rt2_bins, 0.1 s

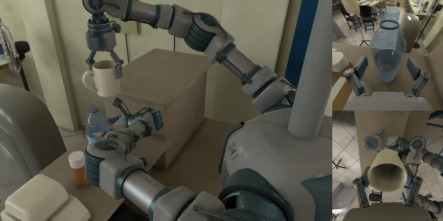R 558 -96 566, 0 0 -100, -97 -22 0, 78. L 632 -111 325, 92 19 -34, 19 -98 -1, 96. Base. Camera 0 490 901, 43 -74 -51, -87 -50 -1

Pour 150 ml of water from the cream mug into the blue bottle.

0 128 128 128 128 128 128 74 134 130 126 128 128 128 0 128 128 128
